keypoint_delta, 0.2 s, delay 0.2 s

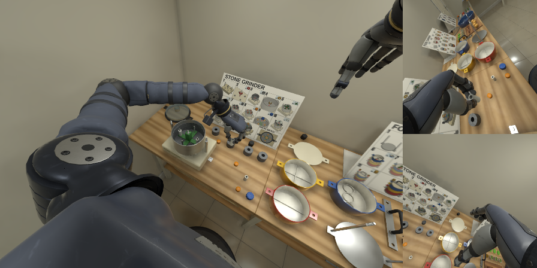R 319 193 308, 0 100 0, 64 0 77, 96, tips 15 -12 123, 21 106 124, 4 106 125, -13 107 122, -28 104 102. L 131 512 377, 1 100 0, -94 0 35, 7, tips 15 -36 125, 24 -57 125, 6 -57 126, -10 -43 56, -22 -42 51. Base. Head 40 52. Camera 710, 0 78 62, 100 0 0

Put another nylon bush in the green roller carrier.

R500500500500500500500500500t500500500 L450472538505500499492501502t500490497i499504499m500505498r500500500l501500500 B500500500 E500500
